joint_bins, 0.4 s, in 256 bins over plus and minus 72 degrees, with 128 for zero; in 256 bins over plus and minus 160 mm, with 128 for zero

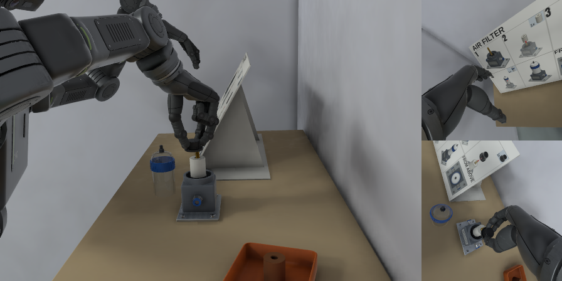R joints 144 60 -113 123 -86 63 -141, 449 -188 148, 0 -1 -100, 90 43 0, 18, tips 16 30 124, 24 63 125, 6 62 125, -10 42 56, -22 41 51. L joints 93 50 -31 102 66 -115 33, 504 319 238, 0 0 -100, -100 0 0, 96, tips 15 12 123, 21 -106 124, 4 -106 125, -13 -107 122, -28 -104 102. Torso joints 180. Base. Camera 309 -964 357, 21 94 -26, 97 -23 -4

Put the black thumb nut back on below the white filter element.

124 127 130 123 136 124 110 8 128 127 129 128 128 128 128 129 129 128 129 127 128 128 128 128 128 128 128 128 128 128 255 128 128 128 128 128 128 128 128 128 128 128 128 128 128 128 128 128 128 128
